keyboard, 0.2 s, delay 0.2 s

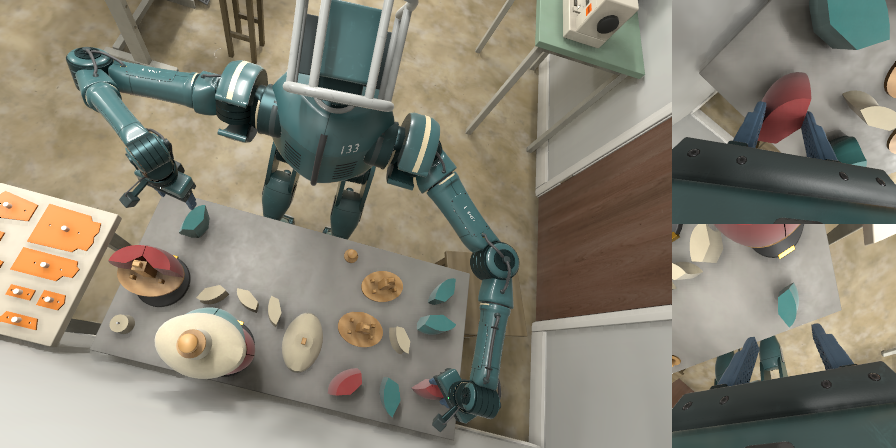R -267 840 359, 0 100 0, -92 0 39, 68. L 427 989 -93, 0 100 -1, -45 1 89, 46. Base. Camera 1835, 14 93 34, 99 -15 0

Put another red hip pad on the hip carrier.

L> a20 r34 w20 i1 x11
